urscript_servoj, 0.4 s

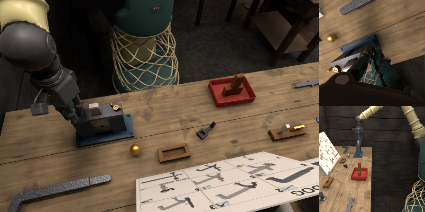R joints 157 16 -16 99 -9 -55 36, 695 -491 146, 1 1 -100, -79 -62 -1, 12. Torso joints 432. Base. Camera 1058 -406 629, -48 25 -84, 43 90 1
servoj([2.7380, 0.2763, -0.2820, 1.7214, -0.1513, -0.9556, 0.6205])
rq_move(228)
set_torso([0.432])
set_base([0.000, 0.000, 0.0000])

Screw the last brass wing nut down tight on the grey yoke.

servoj([2.6573, 0.0787, -0.4652, 1.7218, 0.1823, -0.9589, 1.3208])
rq_move(255)
set_base([0.000, 0.000, 0.0002])
